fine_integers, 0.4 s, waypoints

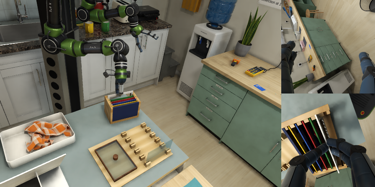R 397 -249 134, 0 0 -100, -50 87 0, 0, tips 0 -7 144, 12 5 144, -12 12 146. L 404 212 238, 79 -2 -61, -61 2 -79, 126, tips 0 75 145, 12 -74 147, -12 -74 147. Base. Camera 686 -1028 779, -18 78 -60, 94 31 12
39706,-24896,13371,-8061,30342,37,0,0,-662,14419,1151,526,14419,-1152,1153,14630,40413,21153,23751,-16548,16994,-8378,12610,0,7518,14543,1152,-7405,14655,-1152,-7405,14655,0,0,0

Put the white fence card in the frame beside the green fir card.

39644,-25026,13180,-8055,30348,43,0,0,-794,14433,1152,655,14432,-1151,1287,14658,40406,21140,23756,-16550,16996,-8377,12610,0,7519,14543,1151,-7410,14652,-1152,-7410,14652,5,-7,-1
